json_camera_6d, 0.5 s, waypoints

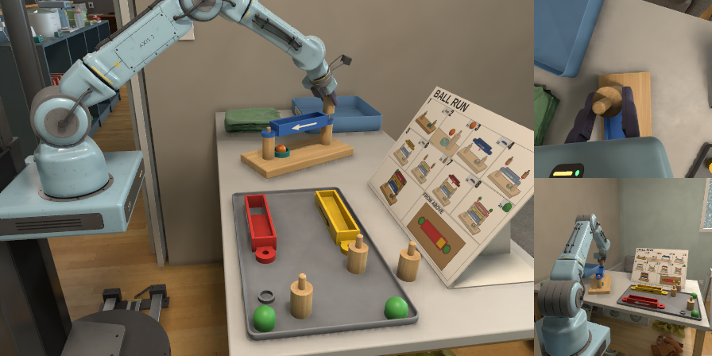R 204 -236 1216, 47 54 70, 65 34 -69, 34. Base. Camera 496, 0 -90 -44
{"arm": {"position": [0.204, -0.236, 1.216], "rotation": [0.604, -0.774, 0.189, 0.646, 0.336, -0.686], "gripper": 0.034}, "base": [0.000, 0.000, 0.000]}

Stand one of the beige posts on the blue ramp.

{"arm": {"position": [0.201, -0.223, 1.220], "rotation": [0.605, -0.774, 0.189, 0.645, 0.337, -0.686], "gripper": 0.000}, "base": [0.000, 0.000, 0.000]}
